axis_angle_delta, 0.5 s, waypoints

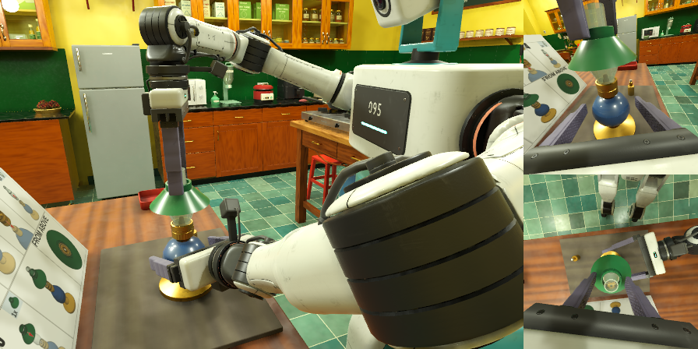R 492 -46 232, 0 0 -100, 0 100 0, 67. L 490 -42 86, 47 -81 -34, -87 -50 1, 112. Base. Camera 414 558 435, -12 -94 -31, -99 13 -1

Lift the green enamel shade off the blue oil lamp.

right position: 0.0 0.1 0.1; rotation: 0.57 -0.27 0.77 0.1; gripper: 3.7
left position: 1.3 -2.1 -0.9; rotation: 0.32 -0.48 0.82 0.2; gripper: 7.6
base: 0.0 0.0 0.0
